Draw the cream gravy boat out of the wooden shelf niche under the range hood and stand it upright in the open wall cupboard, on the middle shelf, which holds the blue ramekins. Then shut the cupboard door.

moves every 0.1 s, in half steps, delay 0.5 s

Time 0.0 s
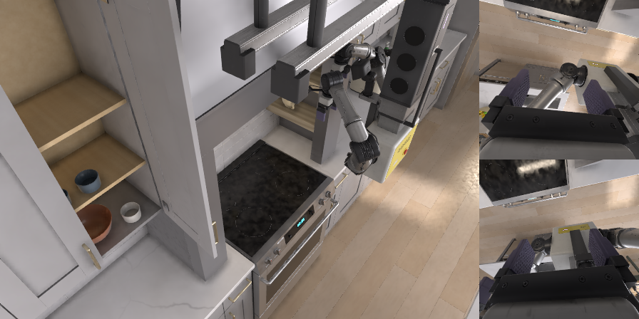C544 R619769661501600499566500575094e674763707 L594770597500600501567499574094e620765532

hold
L486516501507498492500e471516490
L467542503516494482500e428542473
L452558504523492471500e400566464
L451562506525490470500e410572464
L452570510528488465500e424576466
L452582520535484457500e427588463
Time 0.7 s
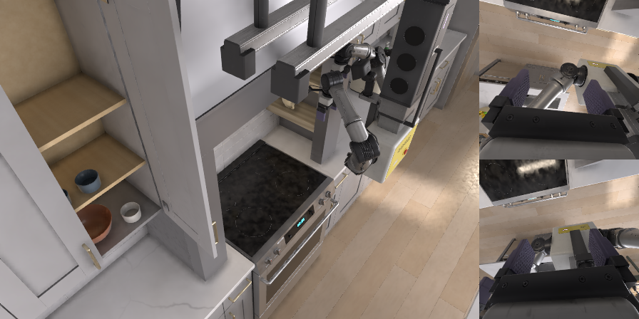C544 R619769661501600499566500575094e674763707 L594770597500600501567499574094e620765532

L452592530537480447500e423604464
L455596540538478442500e422618470
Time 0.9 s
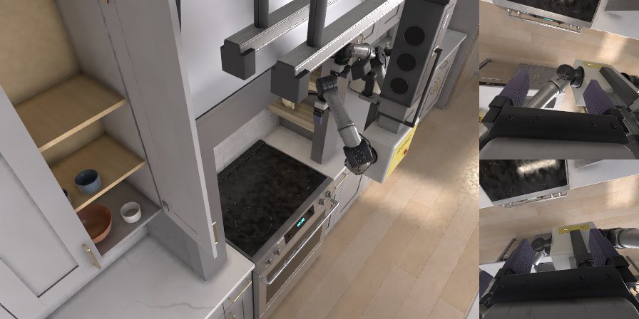C544 R619769661501600499566500575094e674763707 L588777598511599511564484576094e608772528

L462592548538476439500e426626477
L468586556536474436500e432636485
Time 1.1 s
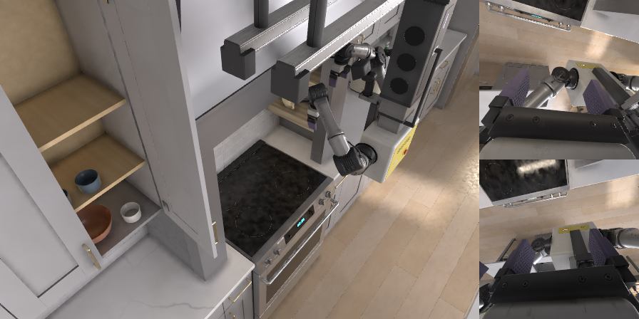C544 R619769661501600499566500575094e674763707 L584782598519596518560474576094e604776526

L476574563532474431500e441634496
L481564569528474429500e455616505
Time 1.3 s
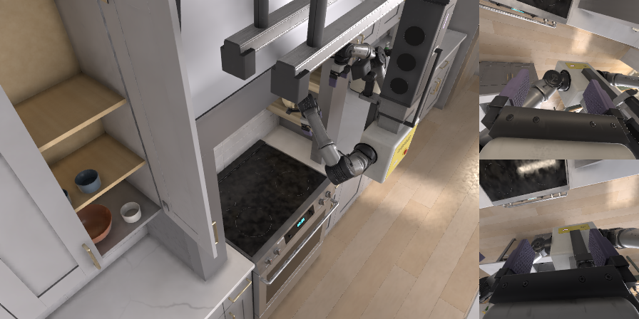C544 R619769661501600499566500575094e674763707 L578793602537586536545450574094e592791520

L483552572524474427500
L484544574519474427500
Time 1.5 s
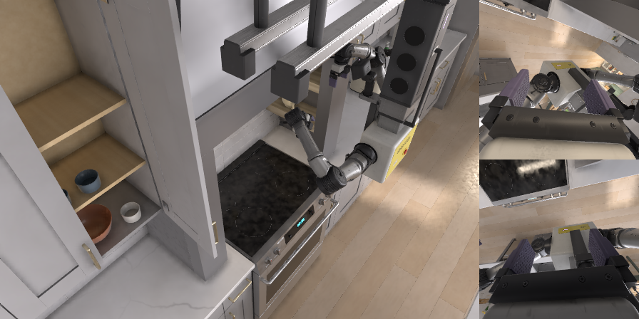C544 R619769661501600499566500575094e674763707 L575801605548574547531436570094e588797519

L484538576514476425500
L482534578510478423500e468594530
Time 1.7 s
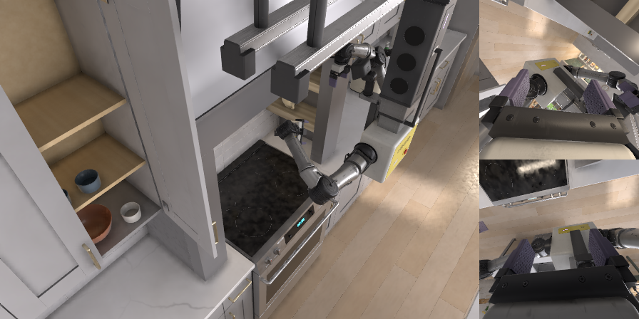C544 R619769661501600499567500575094e674763707 L571811613560549563501421561094e578818517

L481530579506480421500
L482524580504484421500
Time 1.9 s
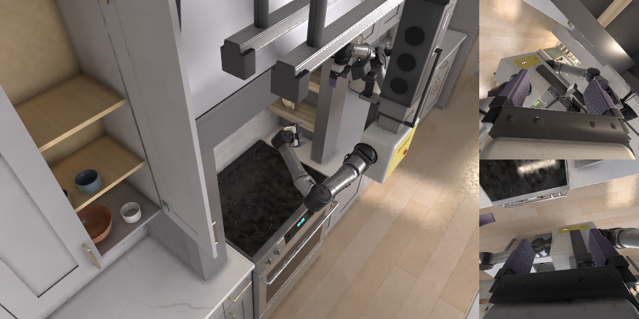C544 R619769661501600499567500575094e674764707 L570815619564532570481418555094e576823517

L484522579501486420500
L484522579496488421500
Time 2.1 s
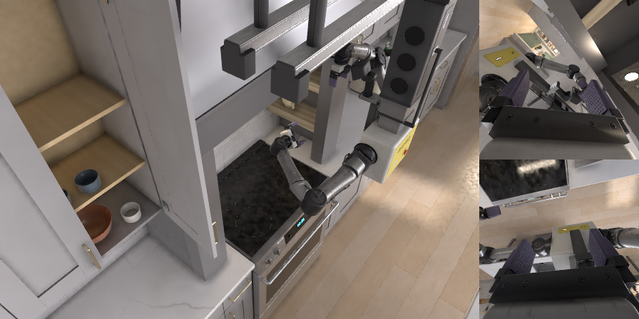C544 R619769661501600499566500575094e674764706 L568820627563510577455424547094e572833519

L481522579492492419500
L480520582490496419500
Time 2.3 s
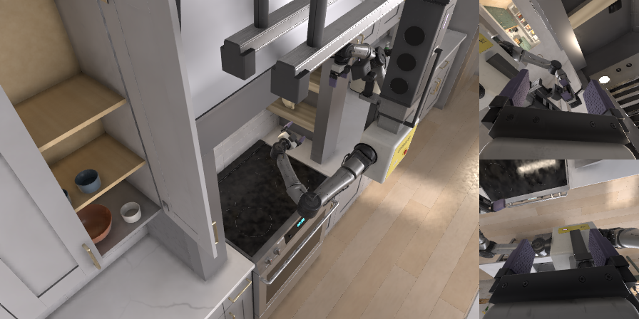C544 R619769661501600499566500575094e674763707 L565824637555486582427444539094e567849524

L483518585488498420500
L484520586484500421500
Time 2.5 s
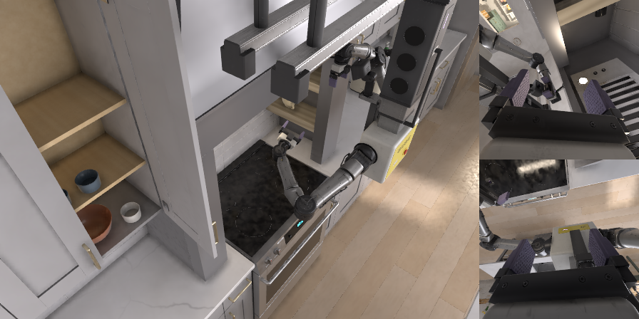C544 R619769661501600499566500575094e674763707 L564826643548474584415460536094e566855527

L488522588481502421500
L492524593479502422500
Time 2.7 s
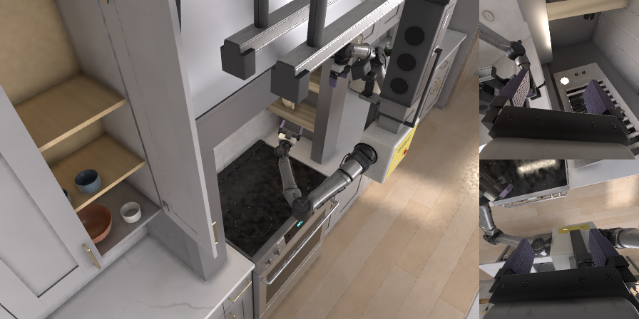C544 R619769661501600499566500575094e674763707 L562829654533462586406494533094e563869537

L495526593478504423500
L496528595475504423500e498538601
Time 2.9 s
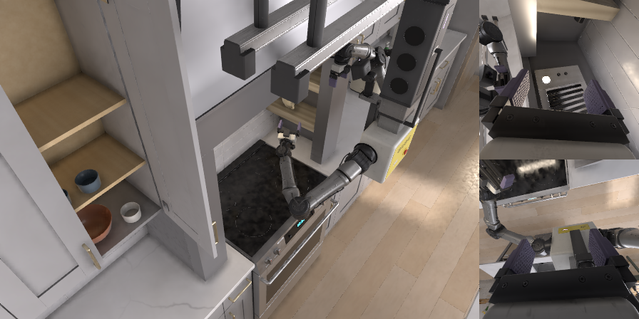C544 R619769661501600499566500575094e674763707 L560831663520457588408523532094e561876545

L499526595472506423500e502534608
L504524596470506424500
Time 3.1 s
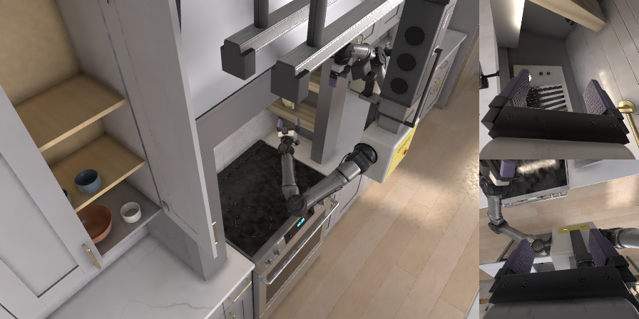C544 R619769661501600499566500575094e674763707 L558833672509459591419550531094e560881554

L506522592467504426500
L509520589466504428500
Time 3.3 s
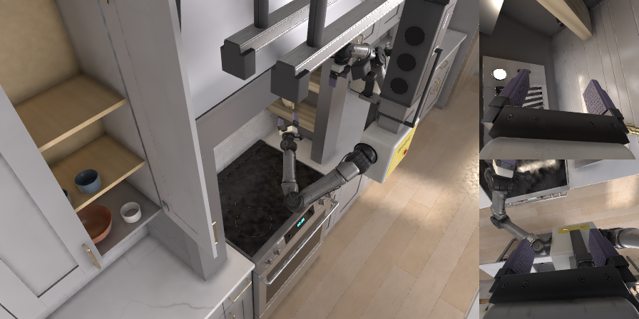C544 R619769661501600499566500575094e674763707 L558836680502463593432567529094e559884559

L511518585461502429500
L512516583459500428500
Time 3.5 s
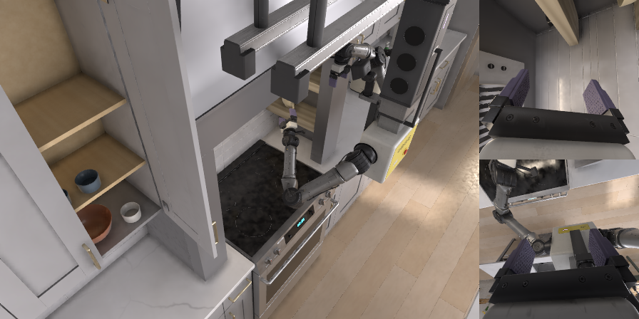C544 R619769661501600499566500575094e674763707 L558840692494475597461590521094e559890576

L512514580457498432500
L514514578454496435500
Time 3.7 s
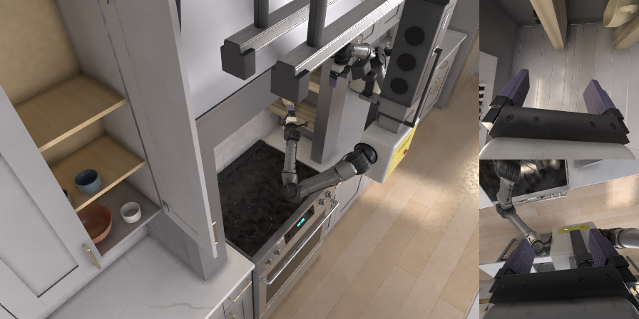C544 R619769661501600499566500575094e674763707 L559842700492484598480597514094e559891581

L517514573450494437500
L519514569447492440500
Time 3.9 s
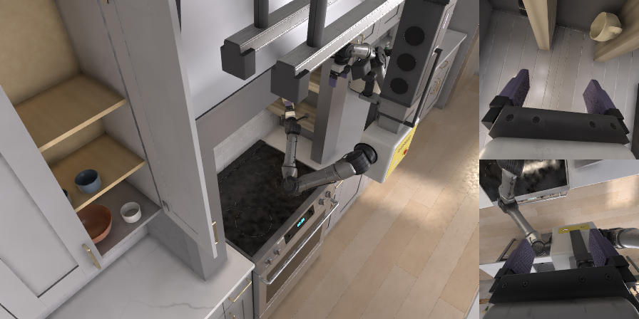C544 R619769661501600499566500575094e674763707 L561845711491504600513599498094e560890599

L519516566443488443500
L521518565439486449500
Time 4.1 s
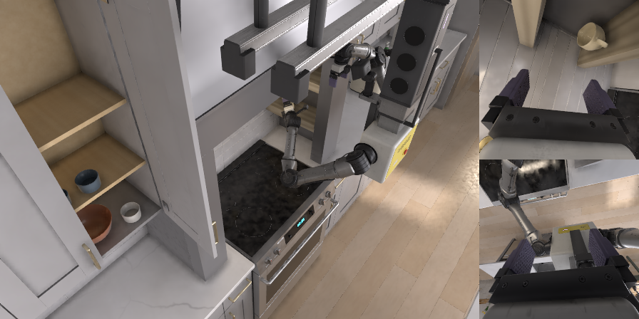C544 R619769661501600499566500575094e674763707 L562846718493516598532594487094e560888604

L520526561438484454500
L513534556440482463500
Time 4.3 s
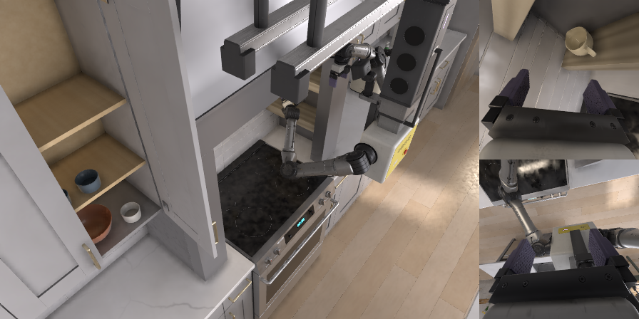C544 R619769661501600499566500575094e674763707 L564848728499538592558576469094e561880621

L508540545446480474500
L502540534454480483500
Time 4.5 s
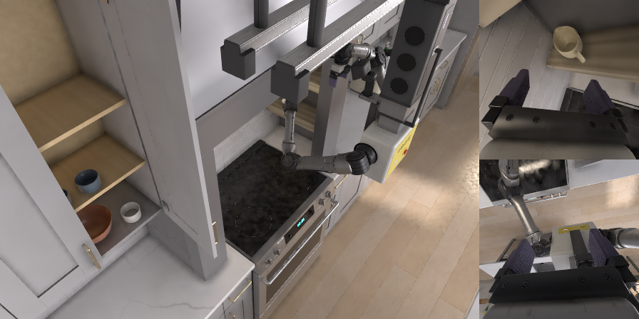C544 R619769661501600499566500575094e674763707 L566850735506556583573554458094e563873631

L496538524464482493500
L492532516473486498500
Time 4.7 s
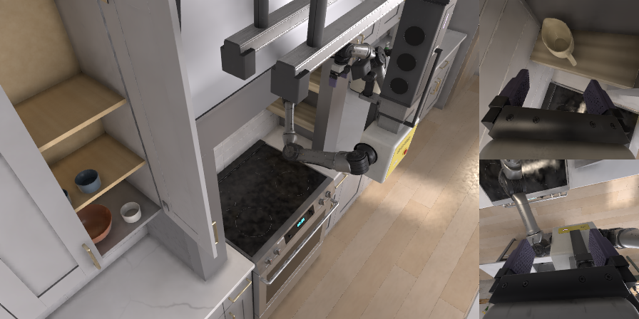C544 R619769661501600499566500575094e674763707 L568851740512568573581536454094e565868637

L492522509484490500500
hold
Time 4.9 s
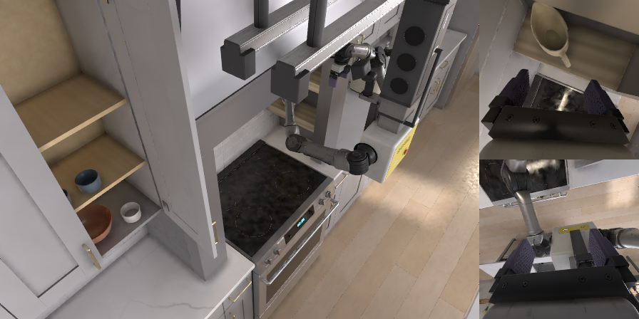C544 R619769661501600499566500575094e674763707 L569855745517580558587516454094e570860646

hold
L500500500
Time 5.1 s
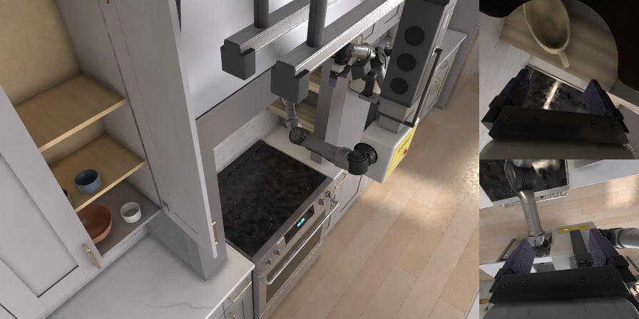C544 R619769661501600499566500575094e674763707 L570859748518587546591504458094e575853653

L500500500500500500460
L505502506504498499460
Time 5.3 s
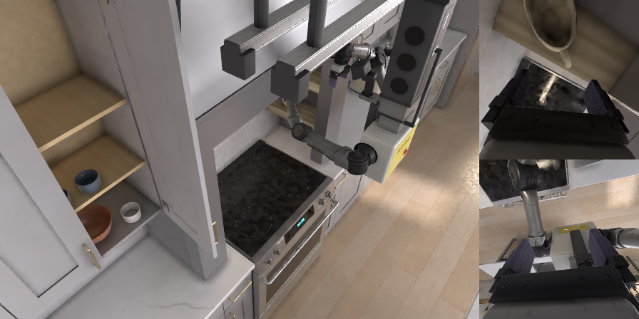C544 R619769661501600499566500575094e674763707 L569862750516591539593500462094e578849657

L514506517515496496460
L522510528523494494500
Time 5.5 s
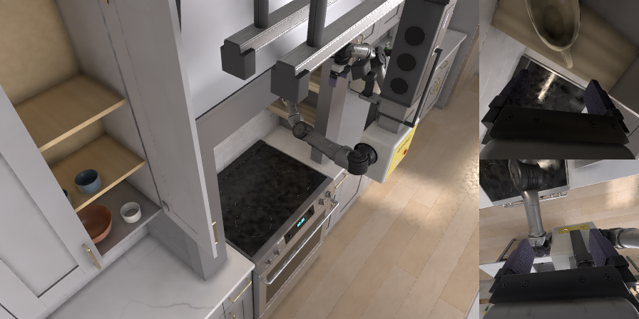C544 R619769661501600499566500575094e674763707 L568863750516591538593499463094e580848658

L527512537529490492465
L530512545534490491500
L533516545534490491500
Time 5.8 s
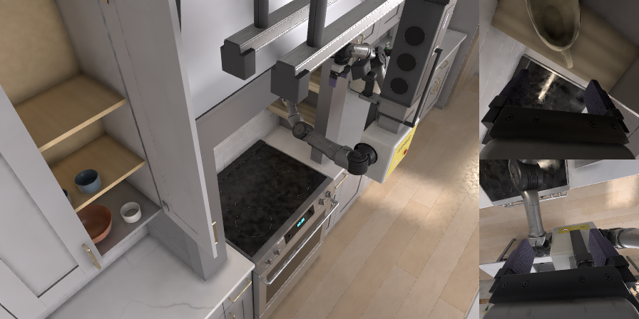C544 R619769661501600499566500575094e674763707 L569863750516591538593499463094e580849658

L532516544533490490500
L530514545533490490500
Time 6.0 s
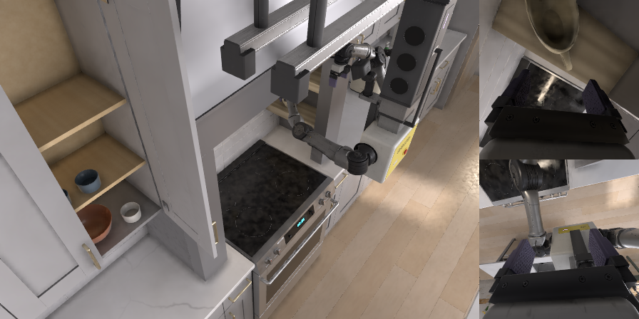C544 R619769661501600499566500575094e674763707 L570864752517588544594500465081e579852658

L526514543528490493500
L524516540521492494500
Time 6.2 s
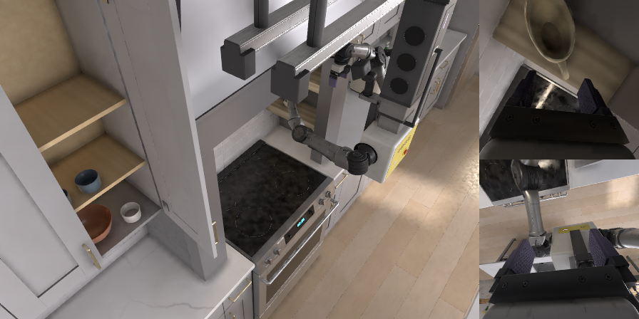C544 R619769661501600499566500575094e674763707 L573865756517582554595501469063e580857657

L517520535512494496500
L514522530
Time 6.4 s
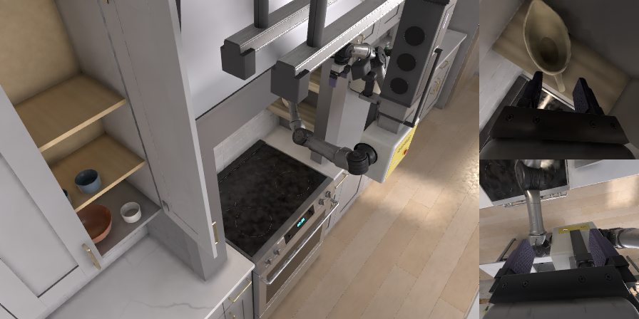C544 R619769661501600499566500575094e674763707 L577867761517574564596502472050e582863657

L511524527498498501500
L508524527494498502500
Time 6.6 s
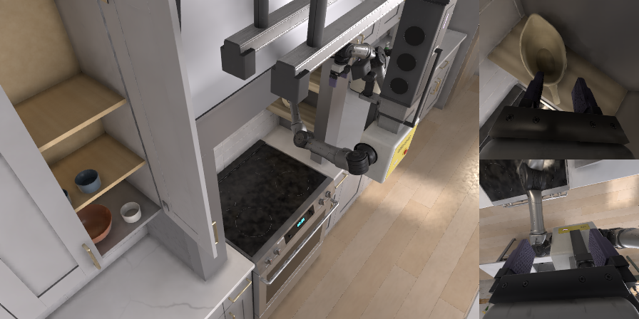C544 R619769661501600499566500575094e674763707 L580868766517566573597501476050e584867658

L505526526490500503500
L505524526488500501500
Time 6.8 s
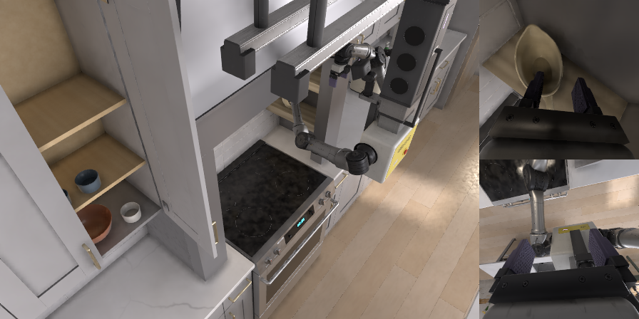C544 R619769661501600499566500575094e674763707 L582870770517561578598501479050e587868659

L502518519491500502500
hold
